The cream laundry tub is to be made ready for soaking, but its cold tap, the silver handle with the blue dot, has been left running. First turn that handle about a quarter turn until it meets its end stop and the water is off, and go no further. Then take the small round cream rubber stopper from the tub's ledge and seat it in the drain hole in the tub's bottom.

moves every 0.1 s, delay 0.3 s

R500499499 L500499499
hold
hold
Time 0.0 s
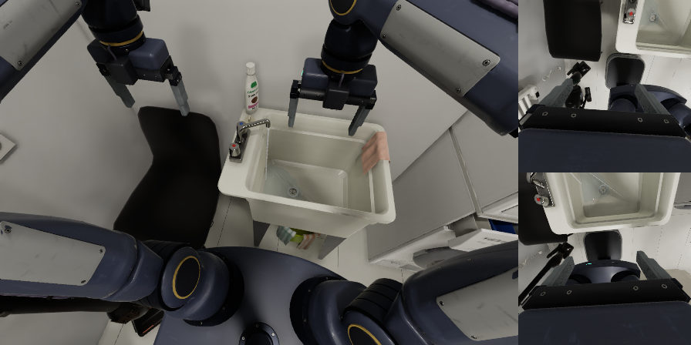C558 R532584329500600500598500479110e570530261 L449579339500600500598500480110e426532265

hold
R501500498
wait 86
L506507507500495500460
L512515517500489500460
L516522526500485500460
L517525529501483500500
L518527531501482500460
L518527531501482500460
L519527532501481500500
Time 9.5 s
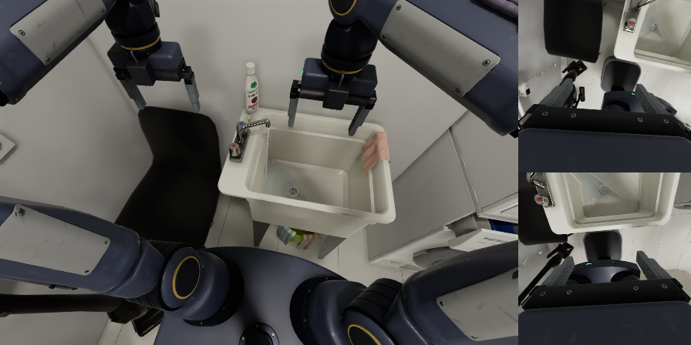C558 R532584329500600500598500479110e570530261 L453585346500600499600500494105e427532273

L519527531501481500500
L519528531501482500500
L519528531501482500500
L518526531501482500500
L519526531500481500500
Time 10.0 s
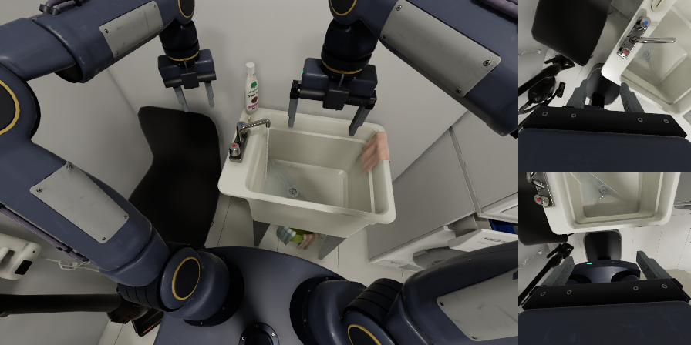C558 R532584329500600500598500479110e570530261 L463600363500600500596500529050e432535292

L516525528500481499500
L514523523501482499500
L512521520501482500500
L511520519501482500500
L512525521501484500500
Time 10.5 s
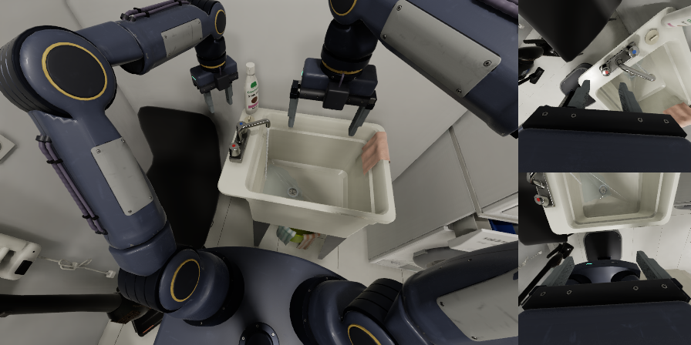C558 R532584329500600500598500479110e570530260 L473616380500600499580501560050e441542311

L514532524501487500500
L513535522500488500500
L511531517500488500500
L508527514501489500500
L506521510501491500500
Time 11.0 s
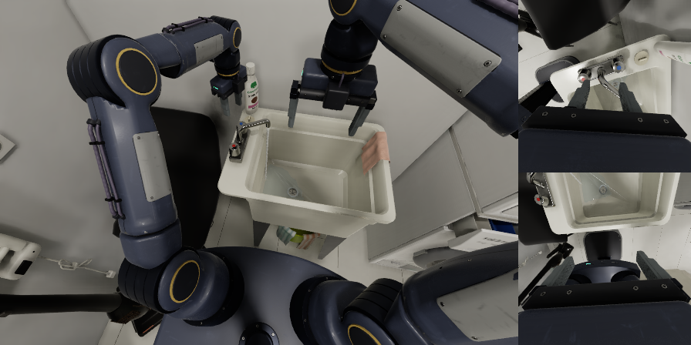C558 R532584329500600500598500479110e570530261 L481630393500600500557500582050e450551324

L503512504501495500500
hold
hold
hold
hold
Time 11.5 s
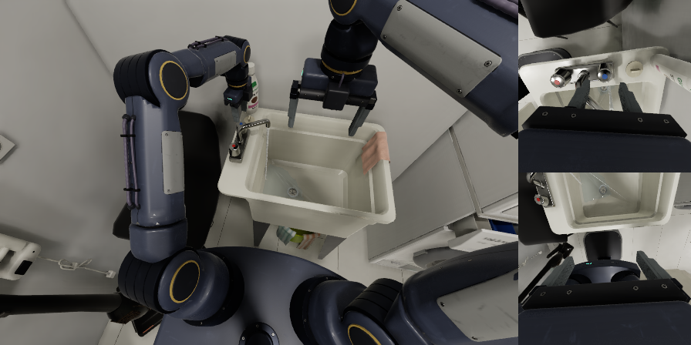C558 R532584329500600500598500479110e570530260 L485644400500600500541500591050e456559331

hold
L500498499
hold
hold
hold
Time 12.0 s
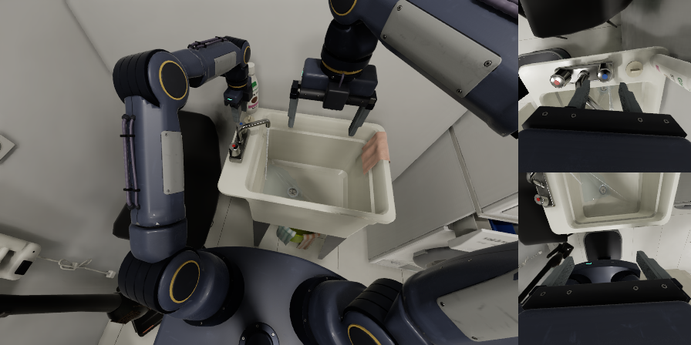C558 R532584329500600500598500479110e570530260 L485643400500600500541500591050e456559331

hold
hold
hold
L499511498
L499522498
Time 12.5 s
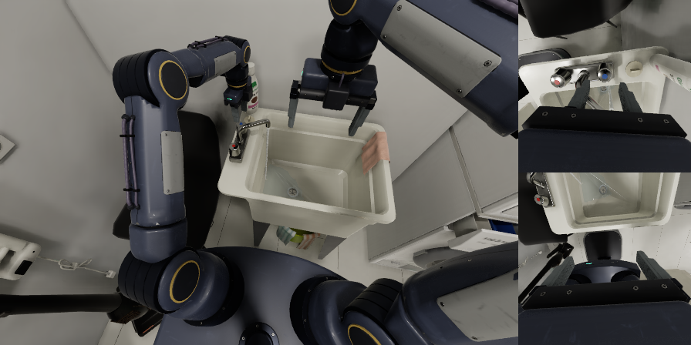C558 R532584329500600500598500479110e569530260 L485643400500600500541500591050e456559331

L499527499
L501525499
L501520499
L500516499
L499508499
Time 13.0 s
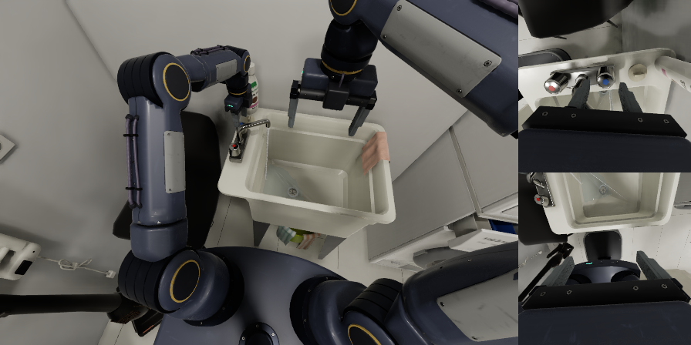C558 R532584329500600500598500479110e570530260 L484651400500600500541500591050e456562333

L500502498
hold
L500499499500500500460
L500499499500500500460
L500499499500500500460
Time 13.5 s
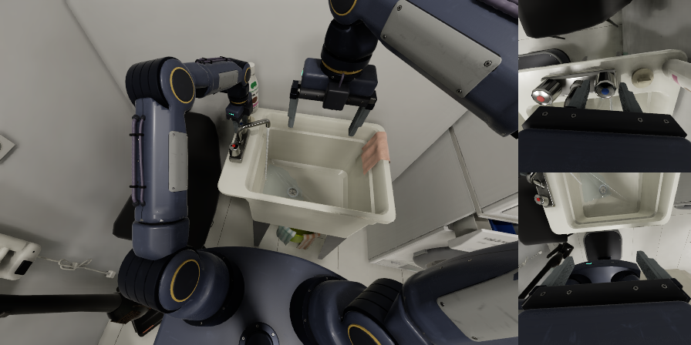C558 R532584329500600500598500479110e570530260 L484659400500600500541500591050e457564335

L500499499500500500460
hold
hold
hold
hold
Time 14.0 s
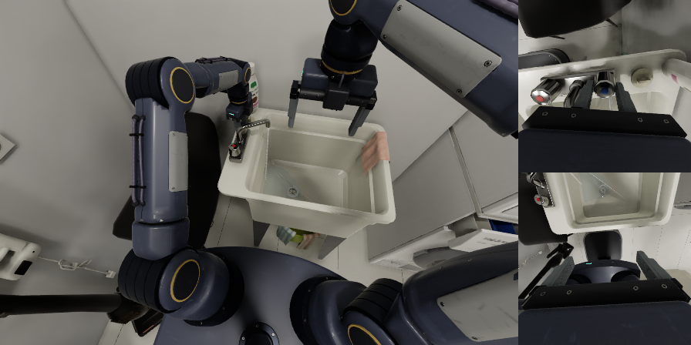C558 R532584329500600500598500479110e569530260 L484659400500600500541500591038e457564335

hold
hold
L500499498500507500500e495503502
L500499498500517500500
L500499498500529500500
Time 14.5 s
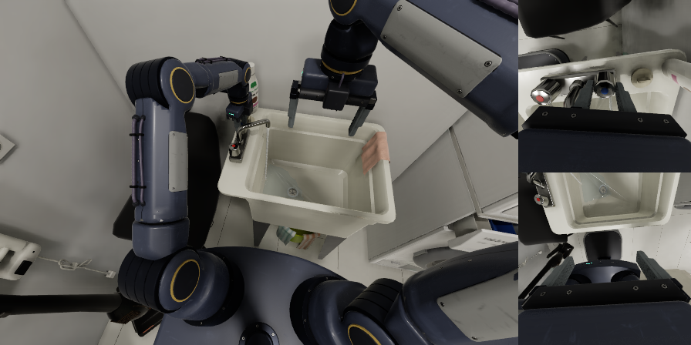C558 R532584329500600500598500479110e569530260 L484659400500600500541500591038e457564335

L500499498500539500500
L500499499500546500500
L500499499499549500500
L500499499499548500500
L500499499500545500500
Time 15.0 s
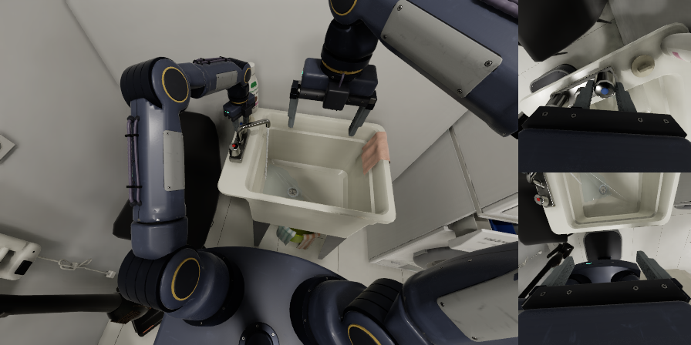C558 R532584329500600500598500479110e570530260 L484658400500600501574500567038e454566336

L500499499500539500500
L501499499500532500500
L501500499500525500500
L501500499500518500500
L501500499500512499500
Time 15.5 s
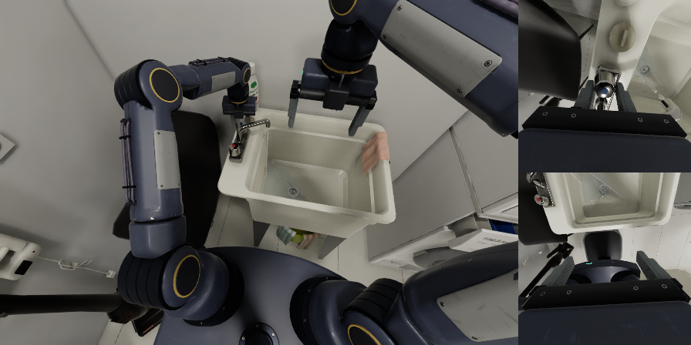C558 R532584329500600500598500479110e570530260 L484658400500600500599500488038e449568337

L501500499500508499500e495504502
R500499499 L501500499500504499500e496503502
Le498502501
hold
hold
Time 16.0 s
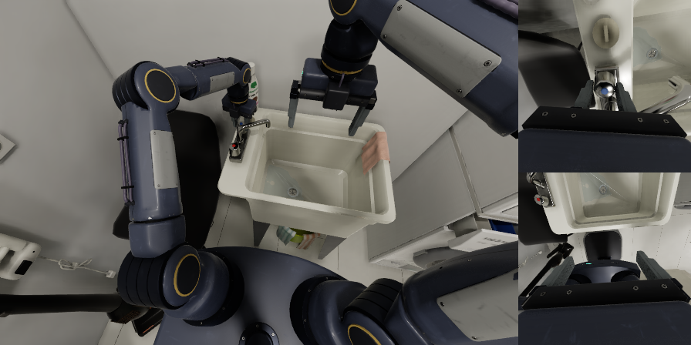C558 R532584329500600500598500479110e570530260 L484658400500600500591500458038e447569338

hold
hold
L501500499500502500515
L501500499500502500508
hold
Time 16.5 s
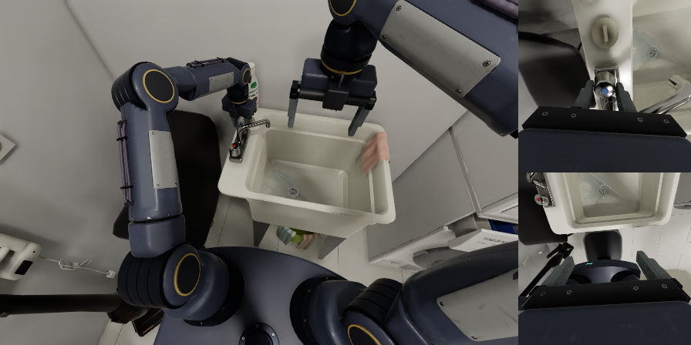C558 R532584329500600500598500479110e570530261 L484659400500600500590500457038e447570338

hold
hold
hold
L500499499
hold
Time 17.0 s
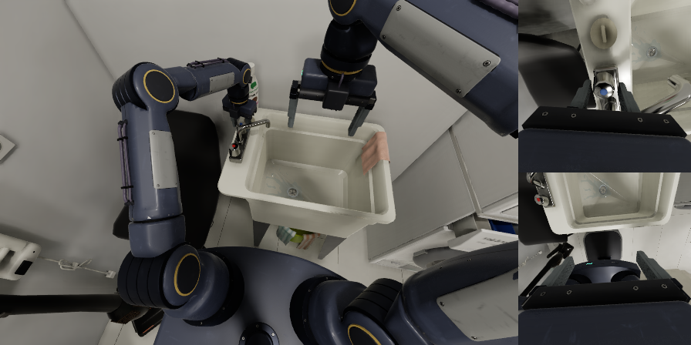C558 R532584329500600500598500479110e569530260 L484659400500600500590500456046e447570338

hold
L500485500
L500472502501499500500
L505476513503496499500
L509488525505492498480
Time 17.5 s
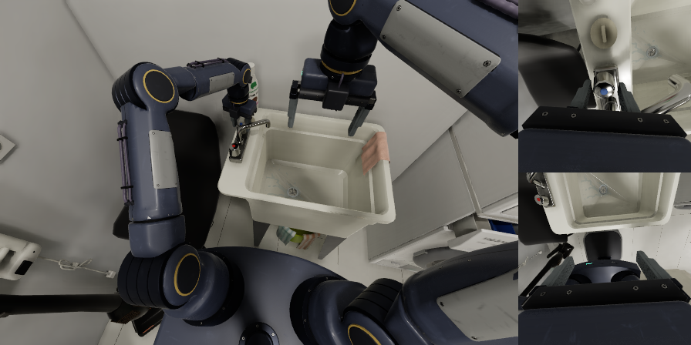C558 R532584329500600500598500480110e569530260 L484659400500600500590500456046e447570338

L511499530506490498500
L512504530507491498500
L511505526506492498500
L508503520505493498500
L504501510
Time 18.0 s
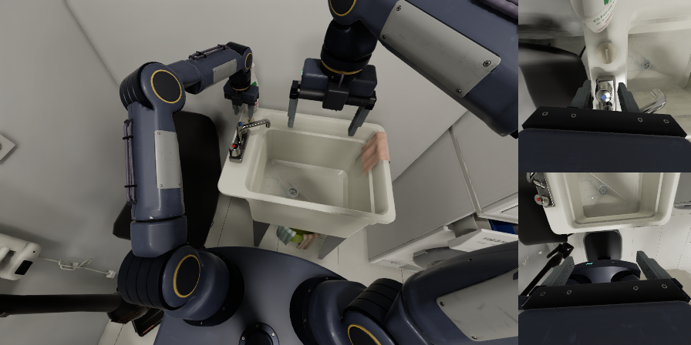C558 R532584329500600500598500479110e569530261 L487650410502600506594500465041e451571339

hold
L500499499501500500500
L500499499
hold
hold
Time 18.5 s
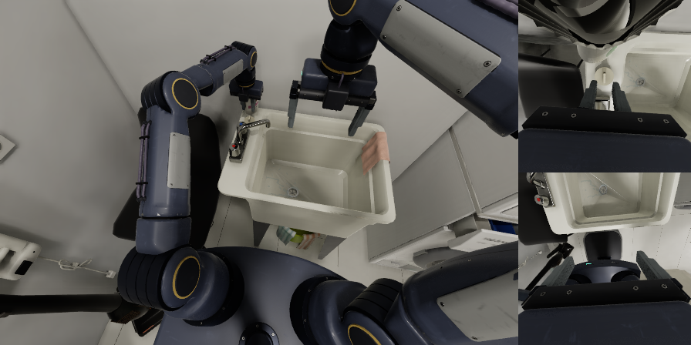C558 R532584329500600500598500479110e569530260 L491652418504599513597500474026e456577342

L500510500
L500521500
L500525500
L501523499
L501518499
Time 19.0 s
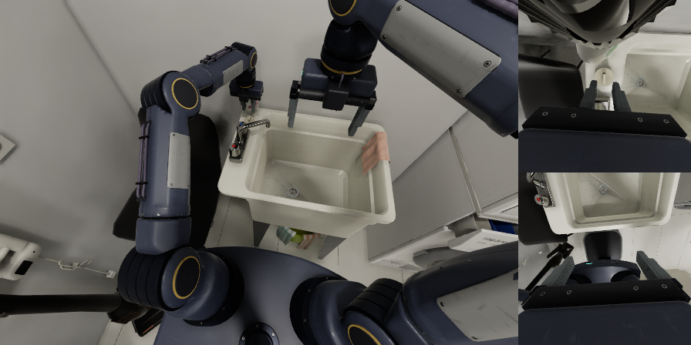C558 R532584329500600500598500479110e569530260 L491654419504599514597500474026e456577342

L500514499
L499507499
hold
hold
L500499499500500500474
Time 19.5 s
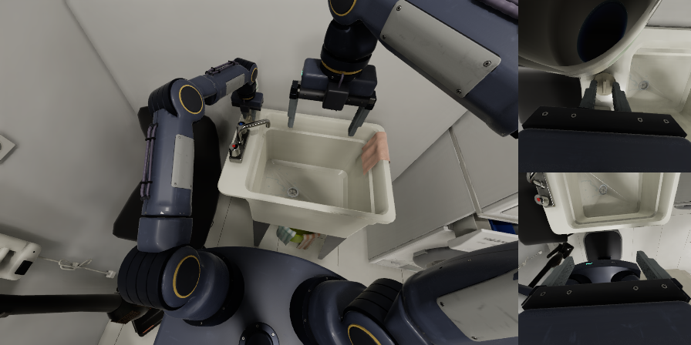C558 R532584329500600500598500479110e569530260 L491666419504599513597500474026e457583344

hold
hold
hold
hold
hold
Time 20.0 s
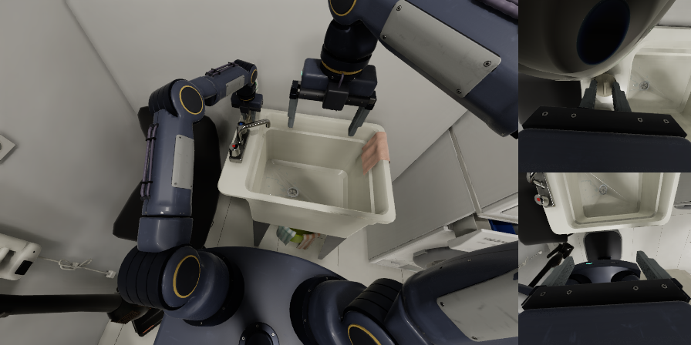C558 R532584329500600500598500479110e569530260 L491667419504599513597500474026e457583344

hold
hold
hold
hold
hold
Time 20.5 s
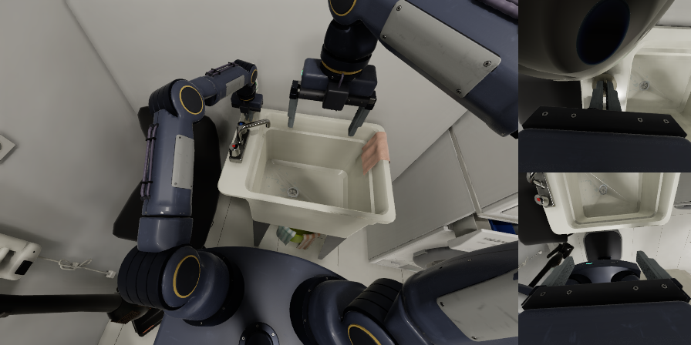C558 R532584329500600500598500479110e569530260 L491667419504599513597500474005e457583344

hold
hold
hold
hold
hold
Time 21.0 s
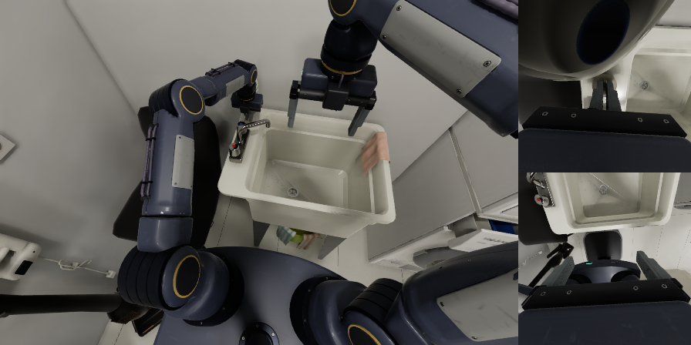C558 R532584329500600500598500479110e569530260 L491667419504599513597500474005e457583344

hold
hold
hold
R512500493 L501484498
R523500488 L505471497
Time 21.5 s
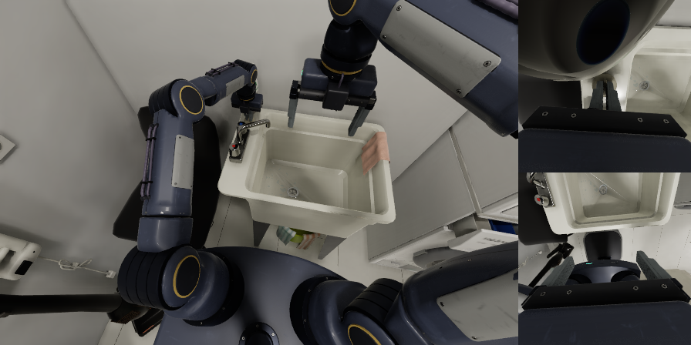C558 R532584329500600500598500479110e569530260 L491667419504599513597500474005e457583344

R529500485 L518468491e506487494
R529500485 L532476484500501500500e512489494
R525499487 L541487480500502500500e518491495
R519499490 L545496478500502500500e522494496
R510500494 L546502477500502500500e524498497
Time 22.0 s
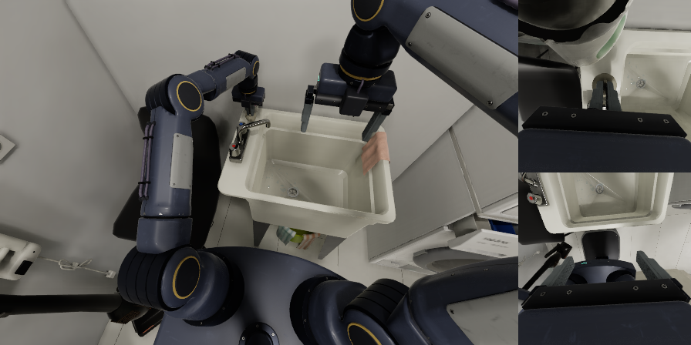C558 R540585325500600500598500480110e574530254 L495657418504599514597500474005e457578342

L545506477500502500500
L543512476500502500500
L539519476500502500500
R499499499 L533528475500503499500
L525534477500505499500
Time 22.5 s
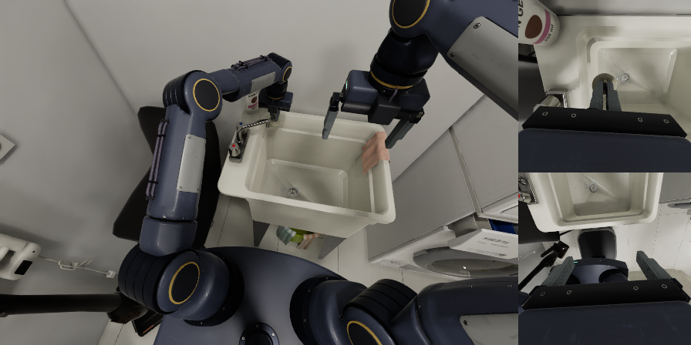C558 R548584321500600500598500480110e577530249 L519655406504599513596500471005e469575340

L519541477500506500500
L514545479500505500500
L511545481500504499500
L510545482501504499500
L510547481501505500500e512526504
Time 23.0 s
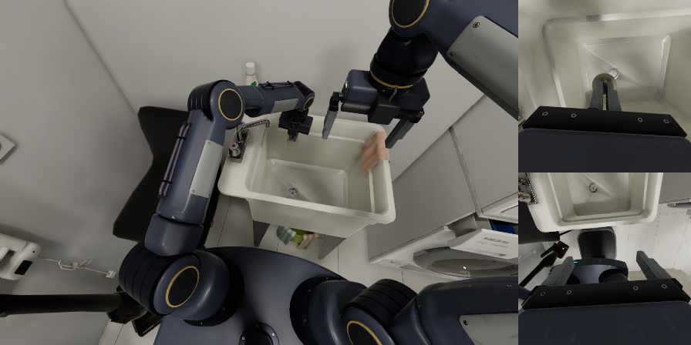C558 R548584321500600500598500479110e577530249 L535672393505599513593500464005e479580339

L509547483500505500500
L507547485500505500500
L507548486500504500500
L506548488500503499500
L504549491
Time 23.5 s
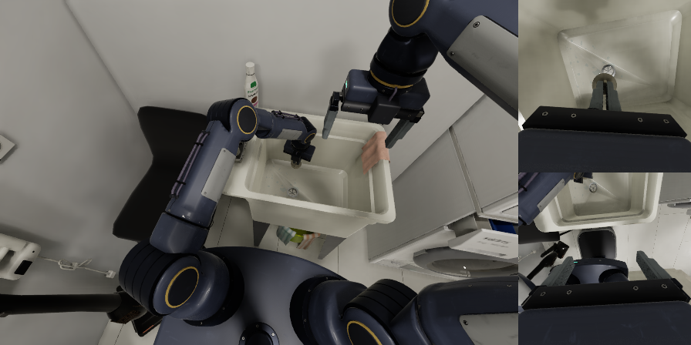C558 R548584321500600500598500479110e577530249 L541698383506599512590500456005e486592341

L502547495501501500500
L501542498501501500500
L500536499
L499532499
L499524500
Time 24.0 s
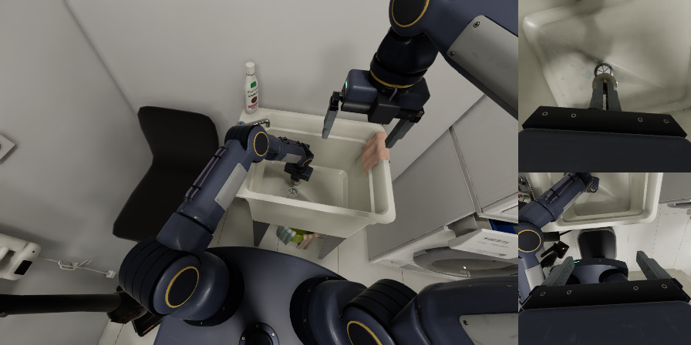C558 R548584321500600500598500480110e577530249 L544725378507599512587500451005e493612340

L499518499500501500500
L500509499
hold
hold
hold
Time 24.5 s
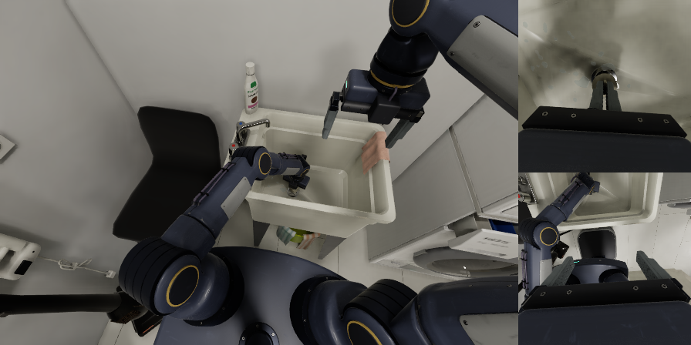C558 R548584321500600500598500479110e577530249 L544742378507599512587500450005e495629337

hold
hold
R499499499
R498499498
hold
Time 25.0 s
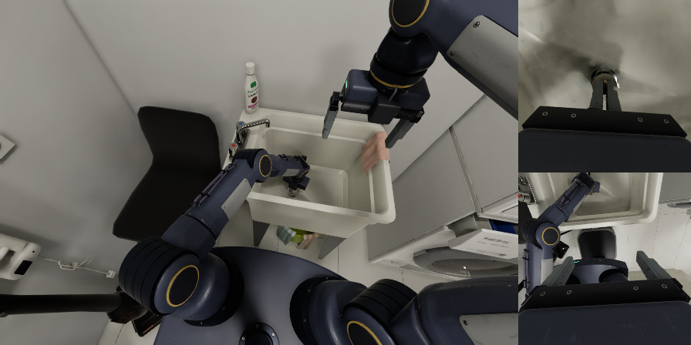C558 R548584321500600500598500479110e577530249 L544743378507599512587500450005e495630337

R499499499
hold
hold
hold
L499504499
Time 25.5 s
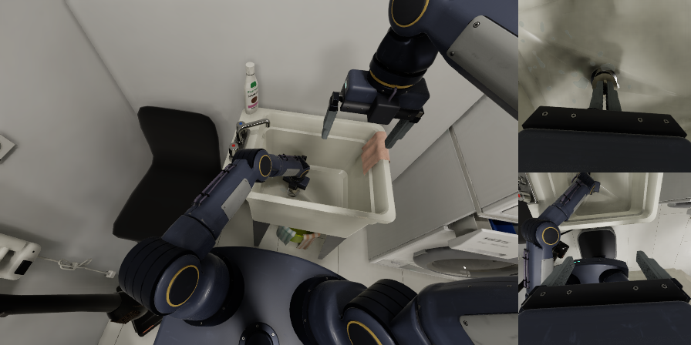C558 R548584321500600500598500480110e577530249 L544742378507599512587500450005e495630337

L499508499
L499509498
L499508499
L499507500
L499506499
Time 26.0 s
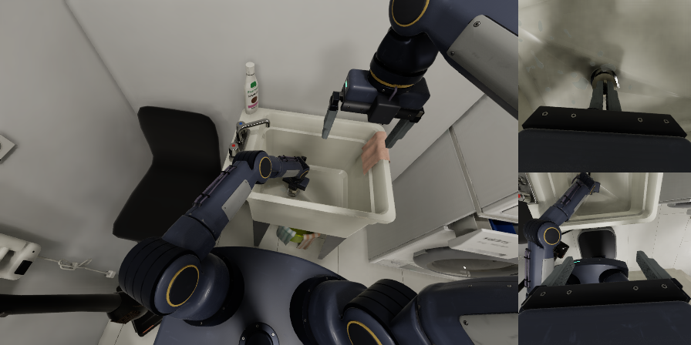C558 R548584321500600500598500479110e577530249 L544744378507599512587500450005e495632336

L499506499
L499506500
L499505500
L500503499
L500503499
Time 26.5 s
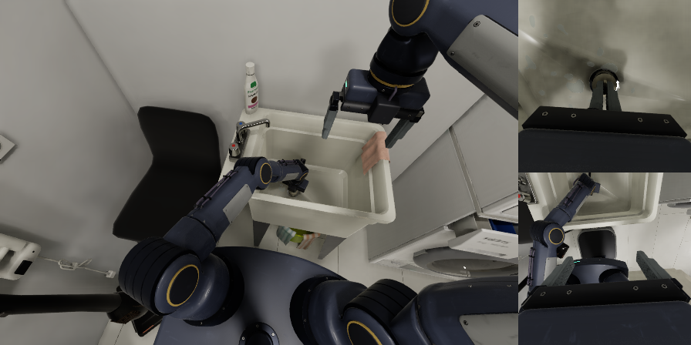C558 R548584321500600500598500479110e577530249 L544749378507599512587500450005e496637334

hold
hold
hold
hold
R499499499 L500499500
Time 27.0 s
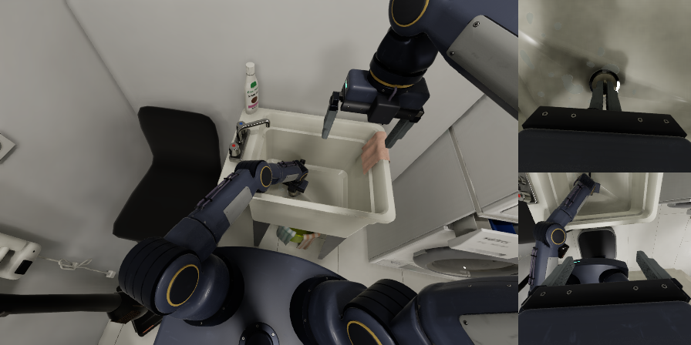C558 R548584321500600500598500480110e577530249 L544750378507599512587500450005e496639334

hold
hold
hold
L499499499
hold
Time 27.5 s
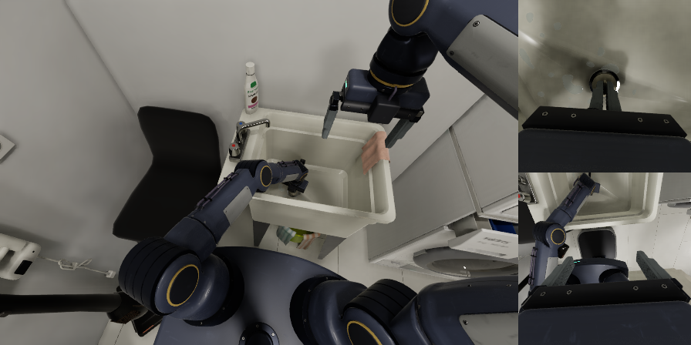C558 R548584321500600500598500479110e577530249 L544750378507599512587500450005e496639334

hold
hold
L500499499500500500519
hold
hold
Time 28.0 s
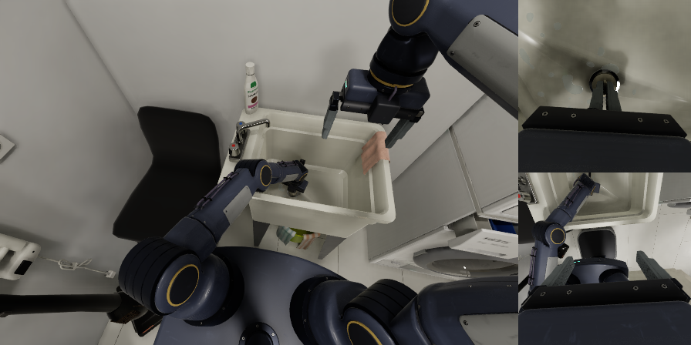C558 R548584321500600500598500480110e577530249 L544750378507599512587500450005e496638334

hold
L499499500
hold
hold
L500491499
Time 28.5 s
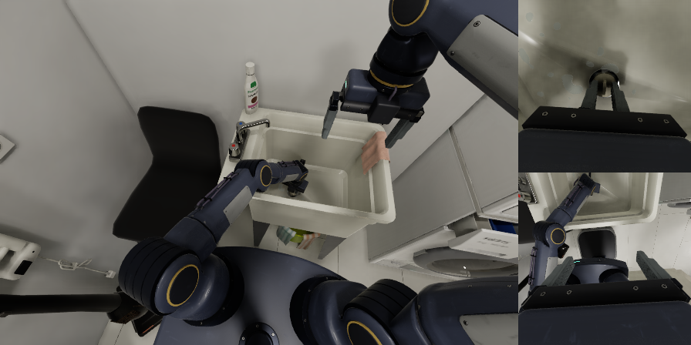C558 R548584321500600500598500480110e577530249 L544750378507599512587500450024e496639334

L501479499501500500536
L500465499
L499455498
L499449499
L499448497499500500500
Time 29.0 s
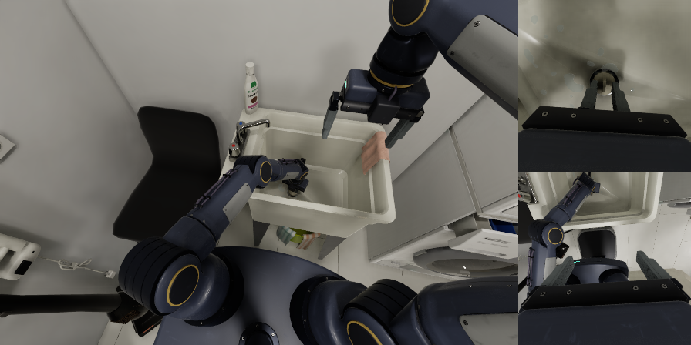C558 R548584321500600500598500479110e577530249 L544746378507599512587500450024e496633336

L499448496
L499448497
L499447497
L499448495e487461497
L500447495
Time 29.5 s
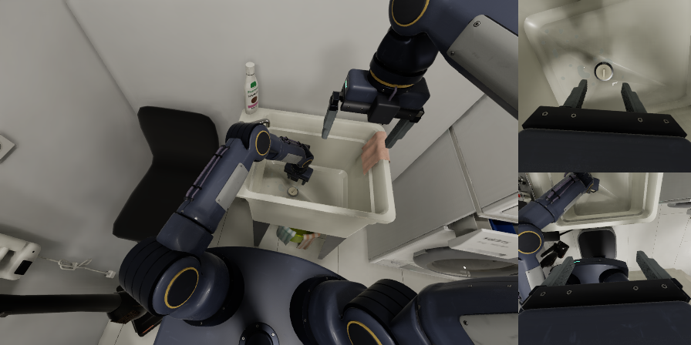C558 R548584321500600500598500480110e577530249 L544719377507599512587500450060e493605340

L499447496
L499448496
L498449496
L498449496
L499454495
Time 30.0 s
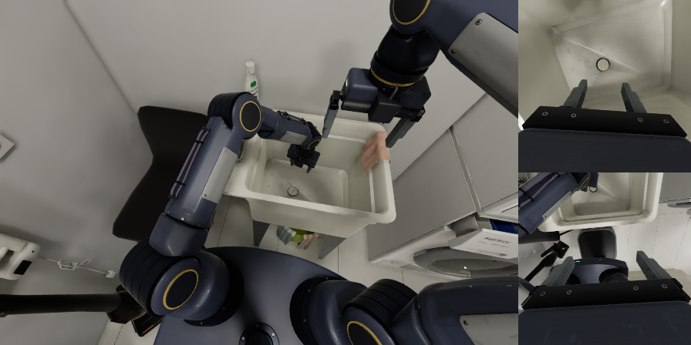C558 R548583321500600500598500479110e577530249 L544690375507599512587500450060e487582337

L500457496
L499463497
L499475498
hold
L500498499
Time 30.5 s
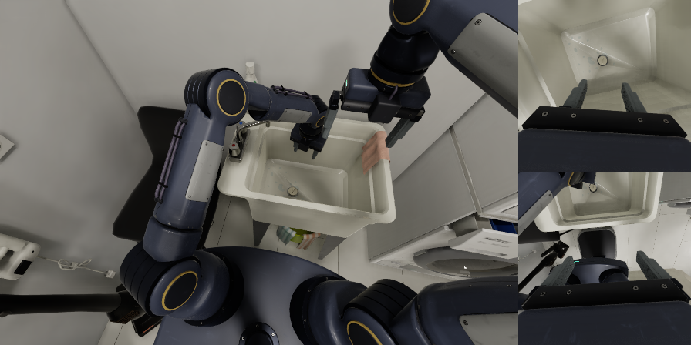C558 R548583321500600500598500480110e577530249 L543663373507599512587500450060e481566331

hold
hold
hold
hold
hold
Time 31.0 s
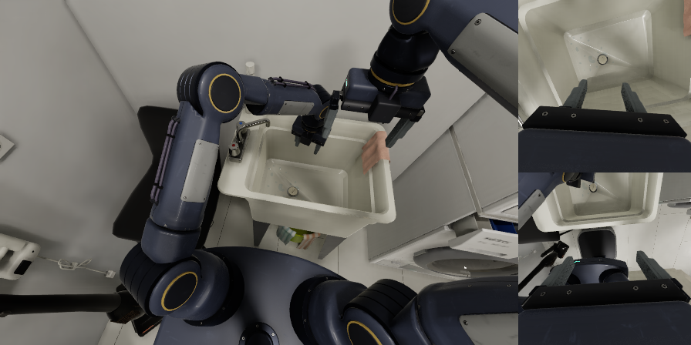C558 R548583321500600500598500479110e577530249 L543657373507599512587500450060e480563330

hold
hold
hold
hold
hold
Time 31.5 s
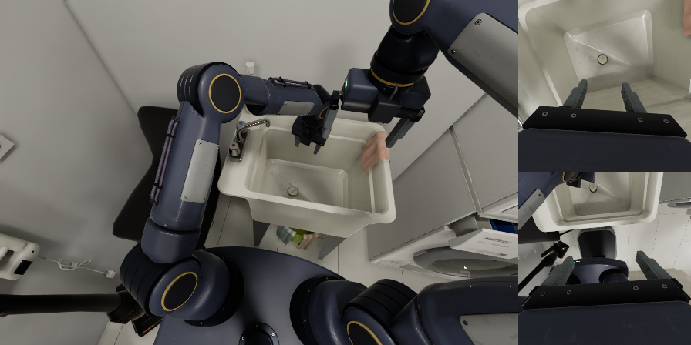C558 R548583321500600500598500479110e577530249 L543657373507599512587500450060e480563330

L499499500
hold
hold
hold
hold
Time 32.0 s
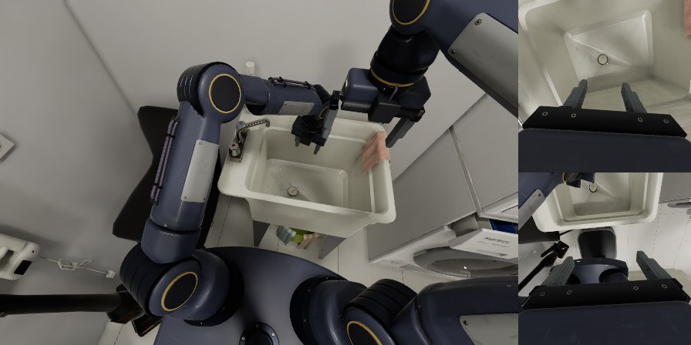C558 R548583321500600500598500479110e577530249 L543657373507599512587500450060e480563330

hold
hold
hold
hold
hold
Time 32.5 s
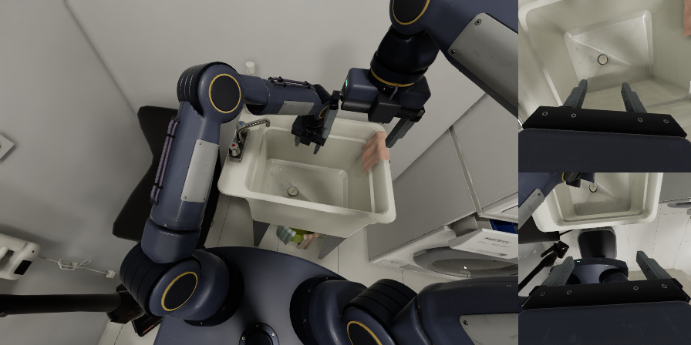C558 R548583321500600500598500479110e577530249 L543657373507599512587500450060e480563330

hold
hold
hold
hold
hold
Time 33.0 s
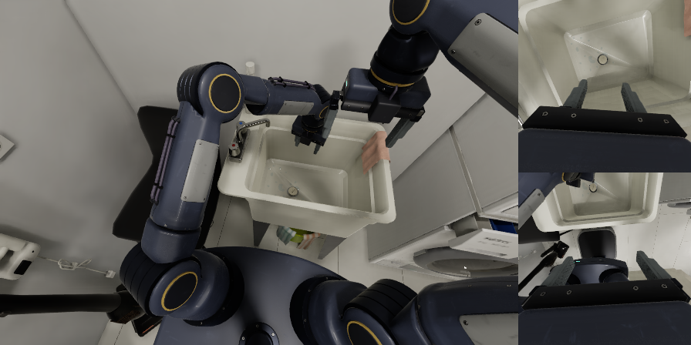C558 R548583321500600500598500479110e577530249 L543657373507599512587500450060e480563330

done
